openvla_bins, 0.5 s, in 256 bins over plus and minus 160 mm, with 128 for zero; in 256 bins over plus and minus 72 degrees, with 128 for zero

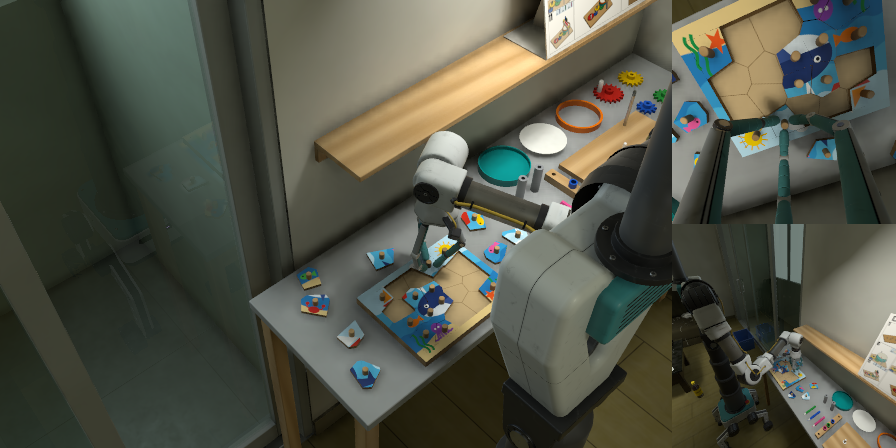R 195 79 1596, 0 69 73, -98 -14 13, 16, tips 0 -14 199, 13 8 199, -12 7 199. Base. Camera 1262, -4 -68 -73

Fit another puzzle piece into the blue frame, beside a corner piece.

104 113 120 138 124 128 37 128 126 128 129 129 128 127 128 128 128 128 128
